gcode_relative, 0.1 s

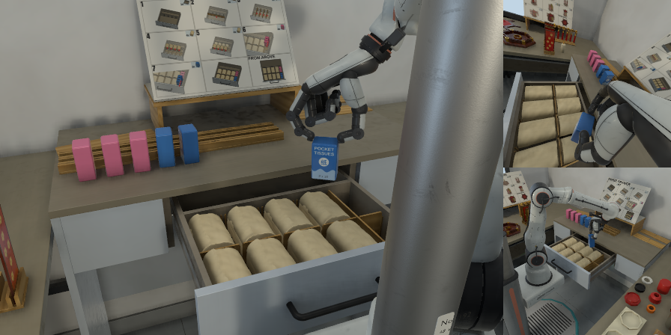R 477 -75 240, -19 11 -98, 61 79 -4, 27, tips 23 34 155, 24 99 157, 9 64 90, -14 61 80, -31 60 72. Base. Camera -231 335 583, 85 -30 -44, -34 -94 -1

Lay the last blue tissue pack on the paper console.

G91 G1 X18.5 Y10.9 Z-0.2 A0.1 B0.2 C-3.7 S11.4
